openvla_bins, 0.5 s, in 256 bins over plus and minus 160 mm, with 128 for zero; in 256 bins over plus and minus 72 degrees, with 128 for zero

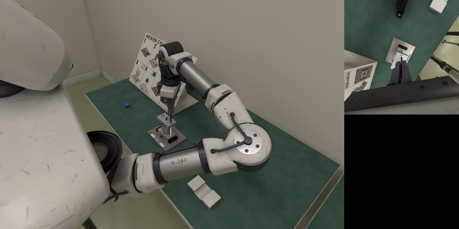R -4 -21 768, -1 75 66, -26 64 -73, 5. Base. Camera 669, 1 -75 -66

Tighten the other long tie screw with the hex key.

128 128 128 129 54 63 1 128 128 128
